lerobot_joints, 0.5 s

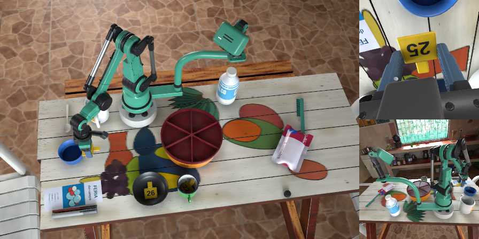R joints 45 3 134 1 90 45, 180 -178 87, 0 1 -100, -100 0 0, 43. Camera 801 11 1300, -50 10 -86, 14 99 3
{"j1.pos": 45.1, "j2.pos": 2.6, "j3.pos": 133.6, "j4.pos": 0.6, "j5.pos": 90.3, "j6.pos": 44.9, "grip.pos": 56}

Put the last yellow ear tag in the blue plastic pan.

{"j1.pos": 58.3, "j2.pos": 20.5, "j3.pos": 141.1, "j4.pos": 0.1, "j5.pos": 90.1, "j6.pos": 31.7, "grip.pos": 43}
